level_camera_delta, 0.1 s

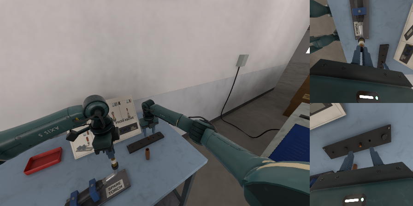R -37 494 511, 0 100 0, 90 0 44, 48. L -169 361 264, 2 100 0, -23 1 97, 8. Base. Camera 573, 0 47 89, 100 0 0

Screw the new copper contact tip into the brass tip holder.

R499513501500501500475 L500500500500521500515 B500500500
